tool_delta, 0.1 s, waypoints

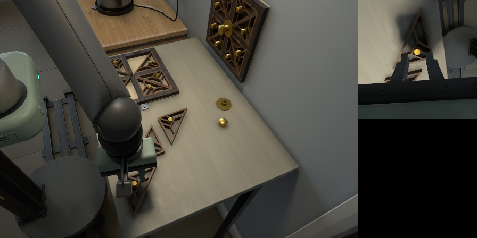R -88 532 242, 0 100 0, -97 0 -23, 30. Camera 1403, 3 79 62, 100 -4 0

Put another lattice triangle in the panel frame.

R505500522500500500500
